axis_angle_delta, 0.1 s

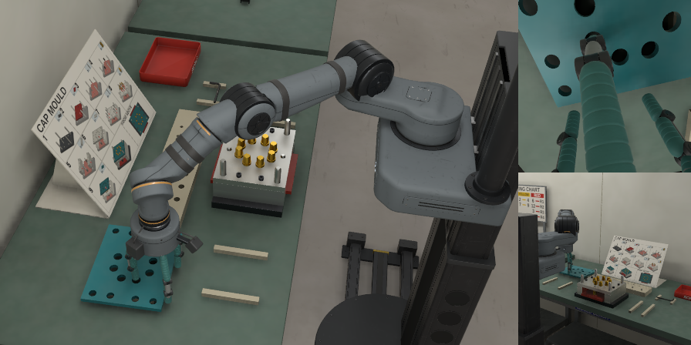R 593 300 39, 0 0 -100, 52 -85 0, 98. Base. Camera 275 1214 1304, 9 -71 -70, -99 -16 4

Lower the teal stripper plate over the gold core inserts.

position: 0.0 0.0 -0.9; rotation: 0.72 -0.66 0.19 0.1
base: 0.0 0.0 0.0
